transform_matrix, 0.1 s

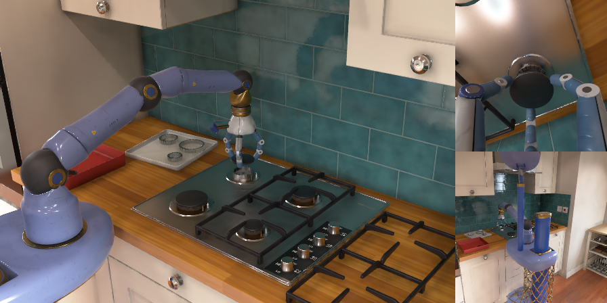R 694 -85 65, 0 0 -100, 87 50 0, 71, tips 0 -42 146, 38 22 146, -39 22 146. Base. Camera -596 -1206 882, 67 61 -42, 66 -75 -3
matrix: -0.499 0.866 -0.001 0.694 0.866 0.499 -0.005 -0.085 -0.004 -0.003 -1.000 0.065; gripper: 0.071; thumb: 0.000 -0.042 0.146; index: 0.038 0.022 0.146; middle: -0.039 0.022 0.146
base: 0.000 0.000 0.000

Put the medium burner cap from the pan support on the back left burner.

matrix: -0.499 0.867 0.001 0.695 0.866 0.499 -0.005 -0.087 -0.005 -0.001 -1.000 0.043; gripper: 0.056; thumb: 0.000 -0.037 0.145; index: 0.031 0.018 0.145; middle: -0.031 0.019 0.145
